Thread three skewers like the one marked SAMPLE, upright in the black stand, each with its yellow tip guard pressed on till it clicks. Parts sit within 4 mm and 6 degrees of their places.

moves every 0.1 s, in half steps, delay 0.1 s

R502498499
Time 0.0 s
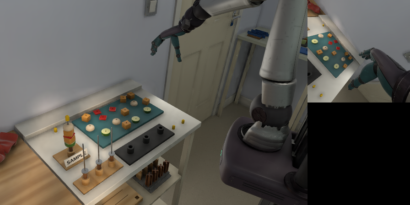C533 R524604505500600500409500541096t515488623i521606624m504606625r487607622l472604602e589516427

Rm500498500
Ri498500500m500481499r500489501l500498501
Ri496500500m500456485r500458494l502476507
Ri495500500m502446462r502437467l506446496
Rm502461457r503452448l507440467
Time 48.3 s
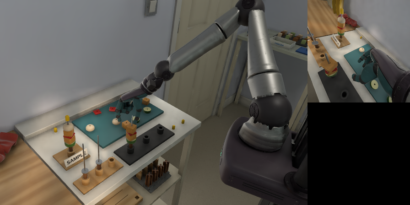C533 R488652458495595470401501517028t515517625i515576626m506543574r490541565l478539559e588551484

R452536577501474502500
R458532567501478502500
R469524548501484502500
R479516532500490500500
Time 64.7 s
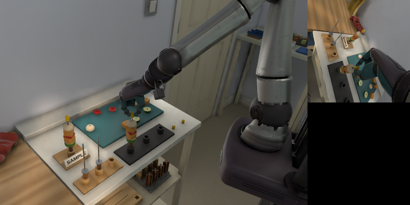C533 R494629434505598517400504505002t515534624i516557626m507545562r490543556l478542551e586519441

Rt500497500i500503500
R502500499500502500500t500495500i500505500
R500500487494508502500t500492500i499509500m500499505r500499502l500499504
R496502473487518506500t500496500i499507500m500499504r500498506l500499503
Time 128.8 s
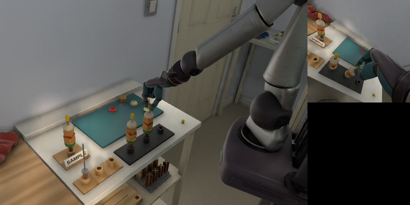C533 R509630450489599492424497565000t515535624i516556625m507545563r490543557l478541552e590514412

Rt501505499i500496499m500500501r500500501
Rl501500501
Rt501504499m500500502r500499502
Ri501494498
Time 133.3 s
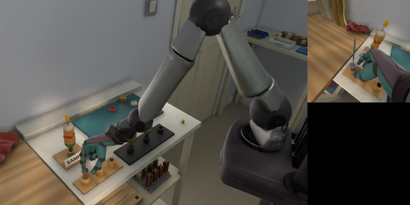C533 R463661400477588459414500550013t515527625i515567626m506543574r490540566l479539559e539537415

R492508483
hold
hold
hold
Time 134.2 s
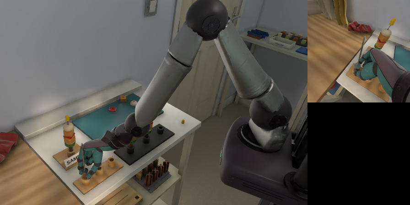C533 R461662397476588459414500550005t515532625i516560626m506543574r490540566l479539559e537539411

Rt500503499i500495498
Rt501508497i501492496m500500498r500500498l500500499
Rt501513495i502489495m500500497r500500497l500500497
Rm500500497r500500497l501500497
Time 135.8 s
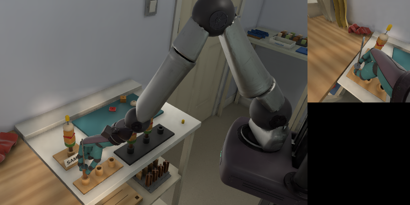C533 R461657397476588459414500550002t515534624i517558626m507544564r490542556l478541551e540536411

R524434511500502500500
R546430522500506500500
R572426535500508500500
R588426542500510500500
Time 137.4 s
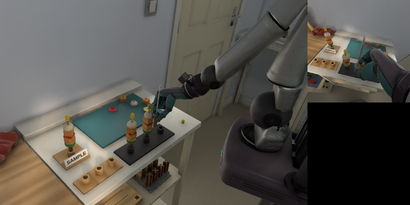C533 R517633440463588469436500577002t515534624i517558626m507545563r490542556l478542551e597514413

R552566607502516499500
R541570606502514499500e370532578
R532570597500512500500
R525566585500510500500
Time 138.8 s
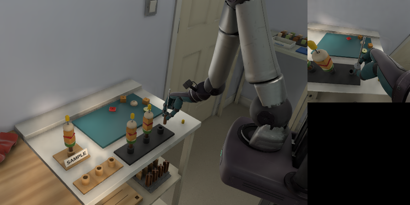C533 R528653469460588475447500585002t515534624i517558626m507545563r490542556l478542551e563525437

R482504484
R482506484
R488512489503500500500
R494514492
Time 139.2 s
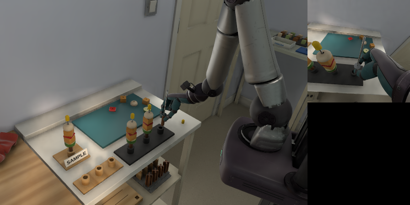C533 R525654467460588475447500585002t515534624i517558626m507545563r490542556l478542551e562525436

R499518496
R500518500t503512496i501489496r500501500
R501526502
R501532502
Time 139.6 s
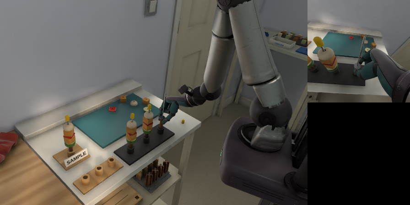C533 R524657466460588476447499585002t516534624i516558626m507545563r490542556l478542550e557528437

R503532500
R502522499
R502510499t501511497
hold
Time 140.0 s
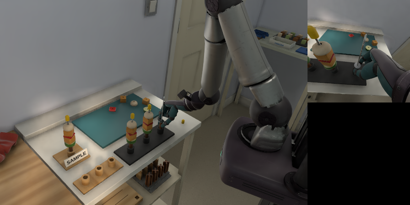C533 R524662467460588476447499585002t517534624i516558626m507545563r490543556l478542550e551533441

hold
hold
hold
hold
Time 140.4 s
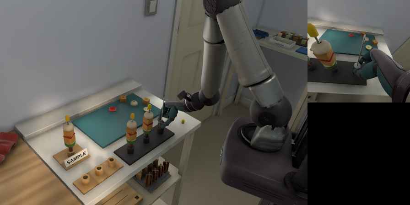C533 R524662466460588476447499585002t517534624i516558626m507545563r490543556l478542550e551533441

R502500499
Rt500511496
hold
hold
R502500499t500506498i501494498
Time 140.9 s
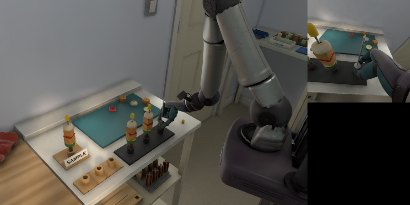C533 R524662466460588476447499585002t516534624i516558626m507545563r490543556l478542550e551533441

R502502499t501500500i500500501
R504500499t501498500i500502500
R506498501t500496500i499504499
R511494504t499493500i499508499m500500502r500499502l500499501
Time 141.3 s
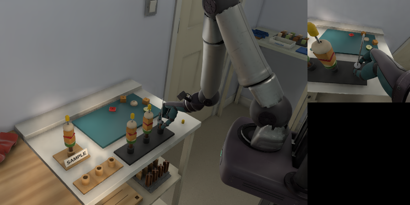C533 R524663466460588476447499585005t517533624i516559626m507545563r490543556l478542550e550534441

R515490509m500500504r500497503l501498505
R524484514t499498500i500504500m500499504r500498506l500499504
R526480520t499495500i500505500m500499507r500499504l501498504
R514482537500500497500t499490500i500510500m500500504l501499504
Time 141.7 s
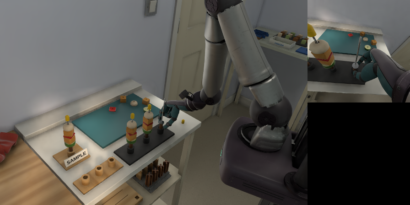C533 R526661467460588476447499585014t516527624i515567625m507544567r490540560l478540554e553532442

R495490555502500493500m499501504r500500502l501499504e513492500
R470498575505500491500t500494500m499500502r500500502e497502500
R455504587507500489500m500499503r500500502
R443506595508500488500m500500502r500500502l500500501
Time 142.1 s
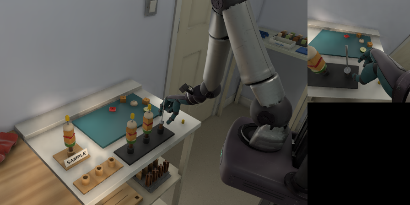C533 R526659476463590477447500585028t515517624i515577625m506544572r490540563l479539559e556531443

R438508596510500487500m500500501r500500502
R439510587508498488500
R444510578508498488500
R456506561505500491500
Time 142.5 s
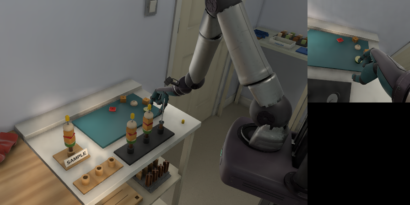C533 R516661492469593481446500584029t515516624i515577625m506544574r490540566l479539560e553534445

R470504542505502493500
R485500522
R495500509
hold
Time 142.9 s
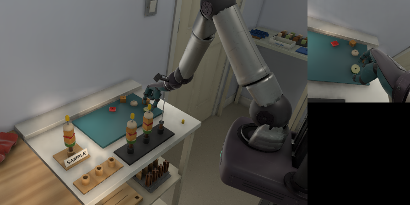C533 R510663501474595483447500585029t515516624i515577625m506544574r490540566l479539560e551537448

hold
hold
R500506500
R500514500
R501524502
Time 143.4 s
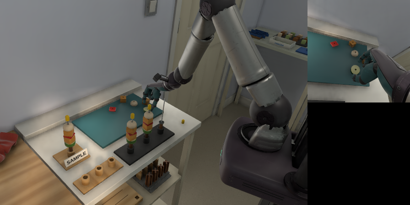C533 R510663501474595484447500585029t515516624i515577625m506544574r490540566l479539560e550537448

R501528502t500505500i500495500
R503526500e475524507
R502518499t500505500i500495500e480518503
R502510499t500504500i500495500e488512502
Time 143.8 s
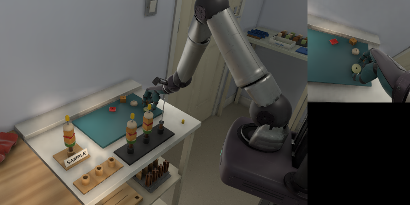C533 R510667502474595484447500585024t515520624i515574625m506544574r490540566l479539560e547541450

Rt500504500i500495500e496506501
Ri500498500
Ri500496499
Rt501508498i501492498m500500498r500500498l500501498
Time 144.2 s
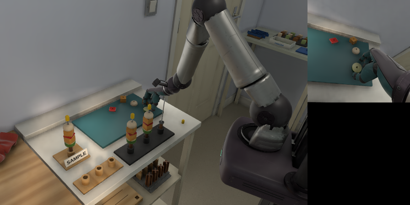C533 R510668501474595484447500585021t515522624i515571626m506544574r490540566l479539560e546542450

Rt501513497i502487497m500500497r500500497l501500497e493504498
Rm500500497r500500497l501501497e475512482
Ri501488497m500500497r500500497l501501497e454522462
Rm500500497r500500497e438534448
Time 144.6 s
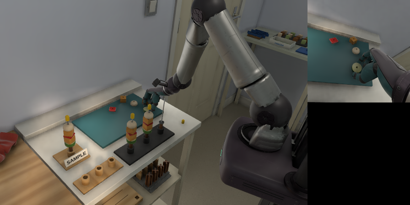C533 R510669501474595484447500585019t515523624i516569625m506544571r490540563l479539557e544542449

Rm500500497r500500497l500500498e431542440
Re429550437
Rm500500497r500501497l500500498e429558434
Re431568433
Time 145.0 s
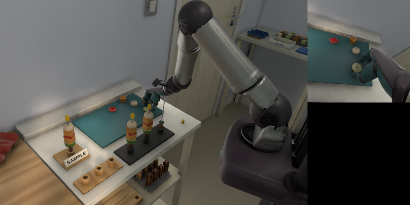C533 R510669502474595483447500585019t515523624i515569625m506544567r490540560l479540554e534548440

Rm500500497r500501498l500501498e432576431
Re435586432
R502496499e451576445
R502490499m500501499r500501499l500501499e473542463
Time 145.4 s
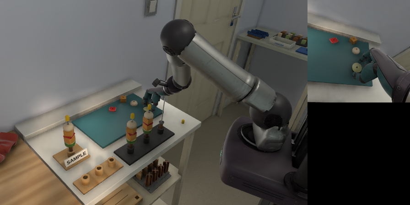C533 R510669501474595483447500585019t515523624i515569625m506544564r490541557l478541552e522560428

R503480500e495508481
R503468500t500508499i501492499r499501499e508480488
R508454494t499505499i500495499e517464483
R517438479500502500500i501495499m500500501r500500501l501499501e526446469
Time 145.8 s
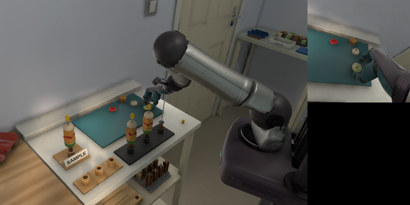C533 R510666501474595484447500585019t515523624i515569625m506545563r490542556l478542551e520564423

R527422463500504500500m500500502r500500502e537430450
R537410447500506500500l501499502e553416435
R544404437500508500500e568406422
R549400430500510500500t501507499i500493499e590398410
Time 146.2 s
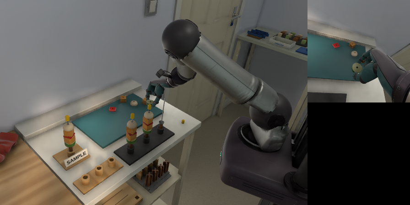C533 R514652495473595485449499586020t514522624i515570625m506545565r490542558l479541553e528548412

R550402424500510500500t501508499i500492499l500501499e609398405
R548404423498510501500t501510498i501491498m500500499r500501499e629404402
R545414425497510500500t502511498i502489497r500501498e636418404
R539426430497508500500t502512498i502488497m500500498l500500499e630440406
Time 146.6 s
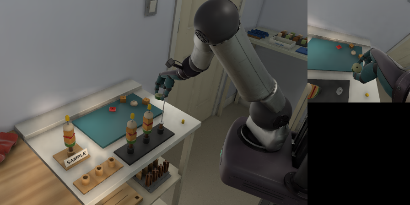C533 R521637484472595487454499589020t514523624i515569626m506545565r490543558l478541552e543535399

R529442441499508498500t501513497e602468416
R519460454
R509476470
R506490485500502500500
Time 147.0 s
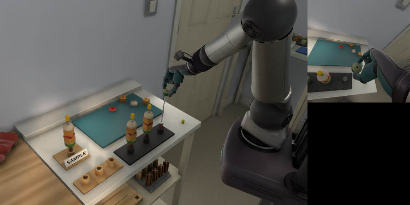C533 R527626473472595487458500591019t515523624i515569625m506545563r490543556l478542551e562528384

R502496496t501508498i501492498
Rt500505499i500495499m500500501
Rm500500502r500499501l501500501
hold
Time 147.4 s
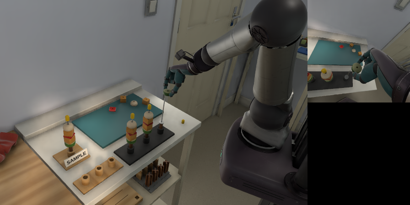C533 R527624471472595488459500591020t515523624i515569625m506545563r490543556l478541551e563528380

Rm500500502r500499502
hold
R502500503
hold
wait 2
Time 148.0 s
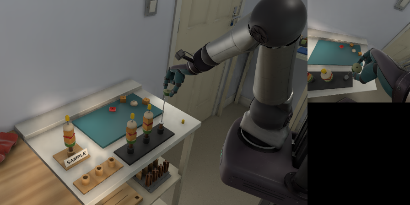C533 R527625471472595488459500591020t515522624i515570625m506545565r490542558l479541552e563528381

R498500491
R492500481
R490504475
R488506476
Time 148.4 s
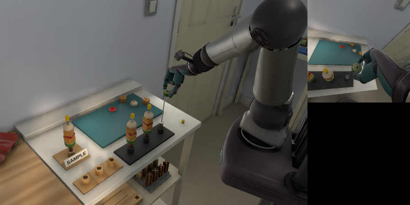C533 R526625469472595488459500591020t515522624i515570625m506545566r490542558l479541552e563529379

R493512482
R497516490
R499520496
R500528500
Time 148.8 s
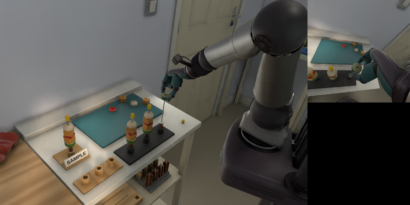C533 R524627466472595488459500591020t515522624i515570625m506545566r490542558l479541552e563530376

R501542502
R501558502
R501576502
R501590502
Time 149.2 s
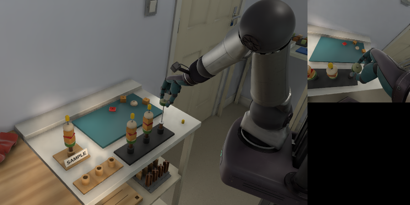C533 R524635466472595487459500591020t515522624i515570625m506545566r490542558l479541552e558531379

R504592502
R504584502t500507499i501493499l500499501e393594514
R504566502t501508499i502492499m500500499r500501499l500499500
R504550502t501507499i501493499l500500499
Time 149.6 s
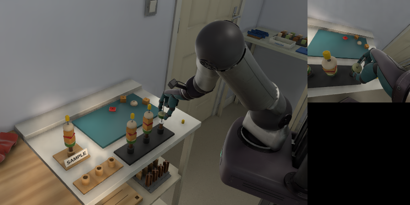C533 R524650466472595488459500591020t514523624i515570625m506545565r490542558l478541553e539544383

R504530502t500502500i500498500r500500499l500501499
R504518502t500499500i499501500m500500501r500499501l500501500
Rt500497500i500503500
Rt500495500i500505500
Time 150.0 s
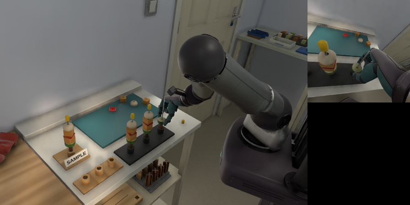C533 R524656466472595488459500591022t514521624i515571626m506544565r490542558l478542552e532552384

R503500500t500494500i500506500m500499504r500499503l501498503
Rt500497500m500499505r500499505l500499503
Rm500500506l501498505
R504496502m500500504r500500504
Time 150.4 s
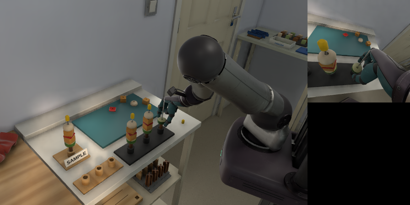C533 R524656466472595488459500591029t514516624i515577626m506543570r490540562l478540555e531553384

R514486512m500500503r500500502l501499503
R524476524500502500500r500500502l500500502
R525470544500506500500m500500501e503478539
R514474563500510500500t500504500i500495500e496484549
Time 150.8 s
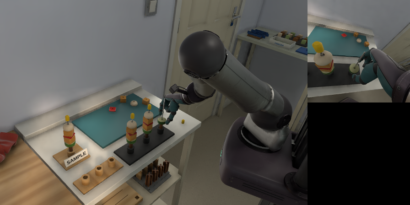C533 R526653468472595488459500591029t514516624i515578626m506543574r490540566l479539559e532551386

R491482582500512500500t501505500i501495499e484496557
R467492593500514500500i500497500e479506560
R443502599500516500500t501504499i501495499e474516557
R423510600500518500500t500499500i499500500e473522552
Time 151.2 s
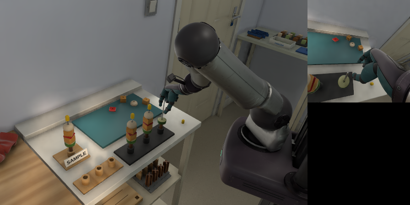C533 R524651482471595490466500594023t515521624i515573625m506543574r490540566l479539559e530549395

R411514597500518500500t500499500e472526551
R403518593500518500500e474528551
R398520587501518502500e476530553
R394522582501518502500e477530554
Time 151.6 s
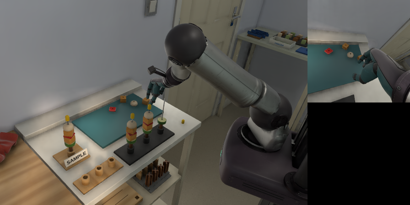C533 R508654499470595492476501597023t515521624i515573625m506543574r490540566l479539559e525553405

R396524575501516502500e479530557
R401524569501514502500i501500500e481532556
R414522559501512502500e482534548
R425518547502510499500e482538535
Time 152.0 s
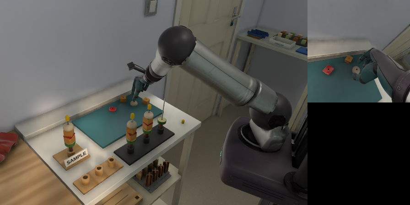C533 R491658512469595495485501599023t515521624i515573625m506543574r490540566l479539559e522558415

R445514534
R462510523500504500500
R480504511501502502500i499500500
hold
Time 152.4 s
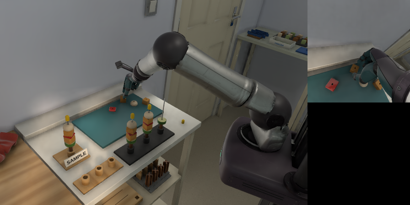C533 R481661518470595496489501599023t515521624i516573625m506543574r490540566l479539559e519564420

hold
hold
hold
R504508502
R504518502500502500500
